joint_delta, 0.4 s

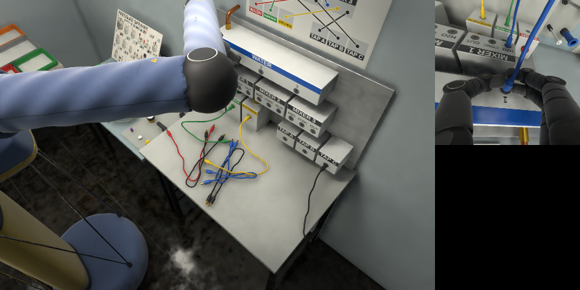R joints 96 43 -106 104 -52 -21 38, 906 -180 1160, 52 16 -84, -30 95 0, 2, tips 0 -14 157, 15 6 159, -15 16 159. Torso joints 928. Base. Camera 255 -969 1961, 35 49 -80, 76 -64 -6

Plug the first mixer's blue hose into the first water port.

R500499500498499501501501t500499500i500501500m500501500 B500500500
